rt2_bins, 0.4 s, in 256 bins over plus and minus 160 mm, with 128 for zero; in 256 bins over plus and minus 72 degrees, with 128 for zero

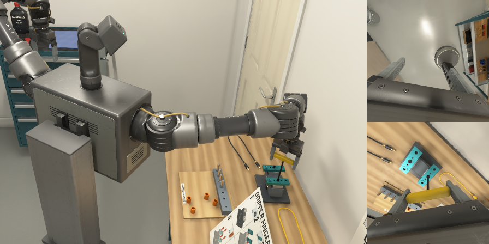R 525 -577 205, 0 0 -100, -11 -99 0, 89. L 346 530 445, 0 0 -100, 0 -100 0, 110. Base. Camera -740 -729 1201, 74 37 -57, 48 -87 6

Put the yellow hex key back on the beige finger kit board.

0 88 157 131 128 128 147 71 128 128 128 128 128 128 0 128 128 128
